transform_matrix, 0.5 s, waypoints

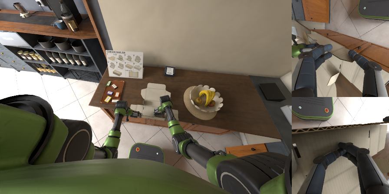R 466 -23 16, -18 48 -86, 0 87 49, 0, tips 0 6 139, 12 3 144, -12 6 144. L 396 142 56, 6 -70 -71, -6 71 -71, 40, tips 0 29 146, 12 -28 146, -12 -29 146. Base. Camera 98 13 939, 50 9 -86, 18 -98 0
right matrix: -0.984 -0.004 -0.180 0.466 -0.092 0.870 0.484 -0.023 0.155 0.492 -0.857 0.016; gripper: 0.000; thumb: 0.000 0.006 0.139; index: 0.012 0.003 0.144; middle: -0.012 0.006 0.144
left matrix: -0.997 -0.061 0.056 0.396 -0.082 0.705 -0.704 0.142 0.004 -0.706 -0.708 0.056; gripper: 0.040; thumb: 0.000 0.029 0.146; index: 0.012 -0.028 0.146; middle: -0.012 -0.029 0.146
base: 0.000 0.000 0.000

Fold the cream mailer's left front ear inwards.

right matrix: -0.981 0.005 -0.194 0.461 -0.090 0.875 0.475 -0.024 0.172 0.484 -0.858 0.009; thumb: 0.000 0.023 0.127; index: 0.012 -0.017 0.133; middle: -0.012 -0.017 0.133
left matrix: -0.996 -0.062 0.057 0.448 -0.084 0.708 -0.702 0.090 0.003 -0.704 -0.710 0.070; thumb: 0.000 0.029 0.145; middle: -0.012 -0.028 0.146
